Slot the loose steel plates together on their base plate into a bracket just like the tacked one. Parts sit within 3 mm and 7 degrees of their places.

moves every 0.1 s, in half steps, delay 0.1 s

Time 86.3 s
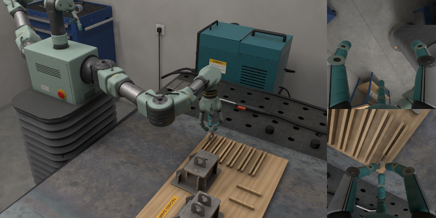C532 R549702537509599494416511553019t500483647i515509647m484509647e496651489 L369642691499600500585500448142t500582647i571459647m429459647e304609687

R497526499t500505500i495497500m505498500
R499518498t500505500i495497500m505497500
R499510498t500501500i499500500m505497500
Rt500505497i495496497m505497497
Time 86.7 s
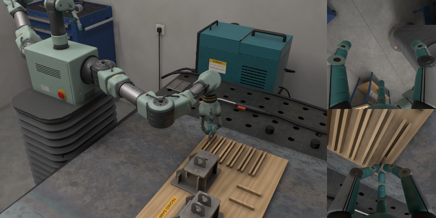C532 R549707537509599494416510553009t500487647i510506647m489507647e496652489 L369642691499600500586500448142t500582647i571459647m429459647e304609687

Rt500511494i488492492m512492492
Rt500517490i481488486m518488486
Rt500517490i482488486m517488487
Rt500518490i483488487
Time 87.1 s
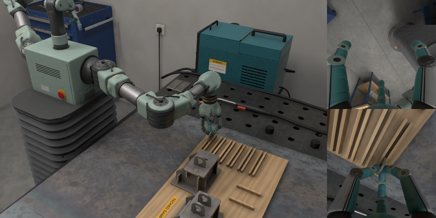C532 R549708537509599494416510553003t500488646i506505645m494505645e496652489 L369642691499600500585500448142t500582647i571459647m429459647e304609687

Ri484488488
Rt500517491i483488487
R497484499500498500500
R497460499500496500500
R500430491500484500500
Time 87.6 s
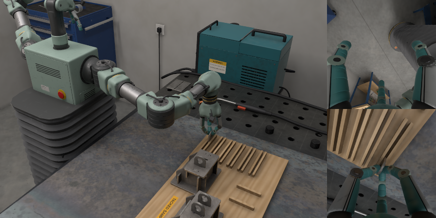C532 R549708537509599494416510553002t500489646i506505645m494505645e496652489 L369642691499600500585500448142t500582647i571459647m429459647e304609687

R502400477500464500500e494464496
R505388454500444500500e479458483
R502392430500428500500e466452476
R498408412500420500500e454450469
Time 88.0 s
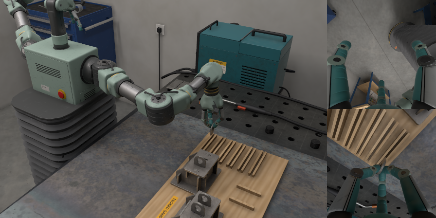C532 R550695534509599496408510539002t500489646i506505645m494505645e494648488 L369642691499600500585500448142t500582647i571459647m429459647e304609687

R492426400500416500500e440452462
R485442394500414500500e435456462
R480454392500414500500
R473466391500414500500
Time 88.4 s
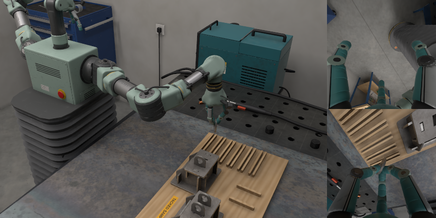C532 R549682519510600501401510495002t500489646i506505645m494505645e486640482 L369642691499600500585500448142t500582647i571459647m429459647e304609687

R467474389499414498500
R460484384499414498500e429468472
R453492378499414498500e430476474
R452506385500422500500
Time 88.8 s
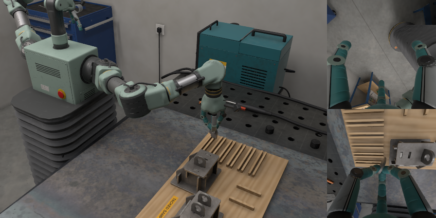C532 R545678502509600505414510449002t500489646i506505645m494505645e474633477 L369642691499600500585500448142t500582647i571459647m429459647e304609687

R455518402500436500500
R466530428500454500500
R476534454500468500500
R486528476500480500500
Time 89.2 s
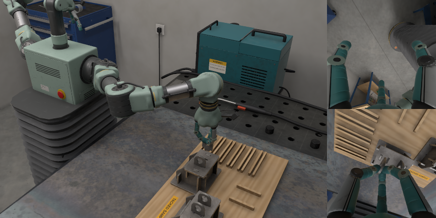C532 R538680485506599508440510421002t500489646i506505645m494505645e465631474 L369642691499600500585500448142t500582647i571459647m429459647e304609687

R492516488
hold
hold
hold
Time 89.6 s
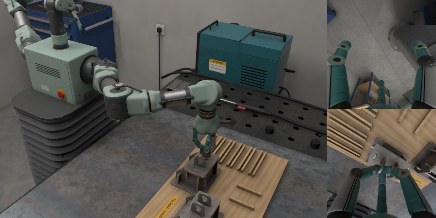C532 R536684482505599509447510416002t500489646i506505645m494505645e463633473 L369642691499600500585500448142t500582647i571459647m429459647e304609687

R495500498501500497500
R496504497
R496506497
R497508499501500497500
R497510499
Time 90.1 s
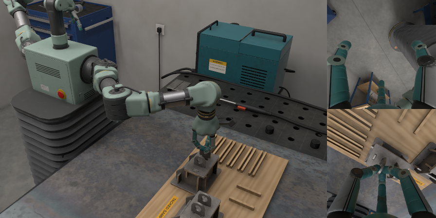C532 R536685482506599509447511416002t500489646i506505645m494505645e463634473 L369642691499600500585500448142t500582647i571459647m429459647e304609687

R497512499
R497512499
R497510499
R497506499
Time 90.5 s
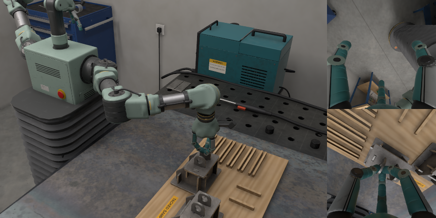C532 R536688482507599509447511416002t500489646i506505645m494505645e462636472 L369642691499600500585500448142t500582647i571459647m429459647e304609687

hold
hold
R497488499
R497478499
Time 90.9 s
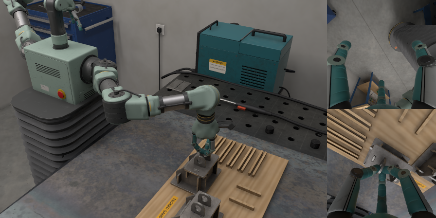C532 R536689482507599509447511416002t500489646i506505645m494505645e462636472 L369642691499600500585500448142t500582647i571459647m429459647e304609687

R497476499
hold
hold
hold
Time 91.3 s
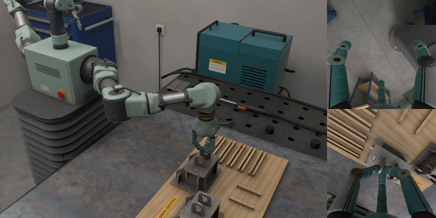C532 R536686482507599509447511416002t500489646i506505645m494505645e462634473 L369642691499600500585500448142t500582647i571459647m429459647e304609687

hold
R496498500
R496500500
R496502500501500497500e494512496
R496502500e498516496
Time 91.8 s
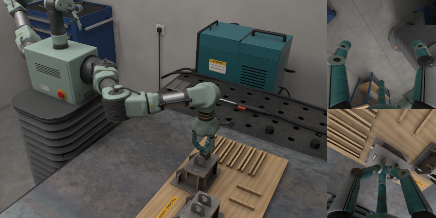C532 R536686482507599509447511416002t500489646i506505645m494505645e462634473 L369642691499600500585500448142t500582647i571459647m429459647e304609687

R495506498
R497510499
R497512499
R497512499
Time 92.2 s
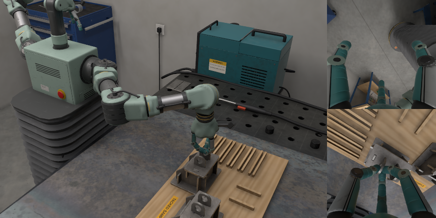C532 R536688482508599510447512416002t500489646i506505645m494505645e461637472 L369642691499600500585500448142t500582647i571459647m429459647e304609687

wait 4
Rt500515492i485489489m514490489
R496500497t500506496i494495496m505495496
Rt500497500i506501501m494501501
Rt500494500i510504502m490504502
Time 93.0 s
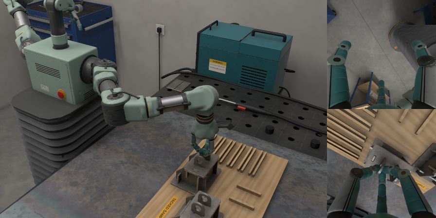C532 R536689482508599509447512416002t500488646i506505645m494505645e461638472 L369642691499600500585500448142t500582647i571459647m429459647e304609687

Rt500494500i511504502m490504502
Rt500495501
Rt500498500i503501500
Rm499500500
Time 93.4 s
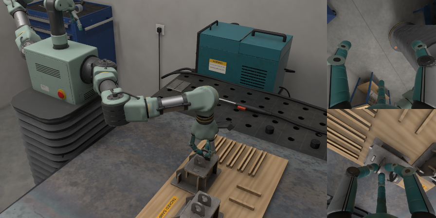C532 R536689482508599510447512416020t500482646i516509647m485509646e461638472 L369642691499600500585500448142t500582647i571459647m429459647e304609687

R497490499t500492500i507504500m493504500
R497480499t500484500i514509500m486508500
R497462499t500482500i515509500m484509500
R497440499
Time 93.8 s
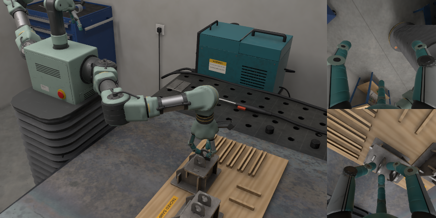C532 R536689482508599510447512416029t500477647i519511646m481511647e461637472 L369642691499600500585500448142t500582647i571459647m429459647e304609687

R495418503
R492400511
R485392525i501501500e501436515
R478394542
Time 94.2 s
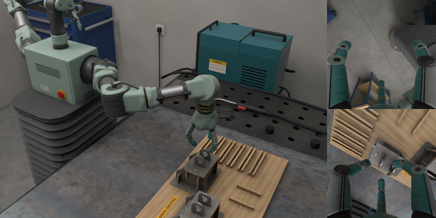C532 R536677482508599510447512416059t500462646i532518646m467519647e461629473 L369642691499600500585500448142t500582647i571459647m429459647e304609687

R471408560
R463428575
R465450570
R475472545
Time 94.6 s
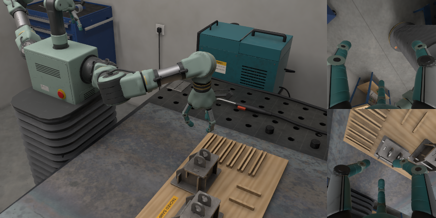C532 R532662491508599509447512416060t500462646i533519646m467519647e460620476 L369642691499600500585500448142t500582647i571459647m429459647e304609687

hold
hold
hold
hold
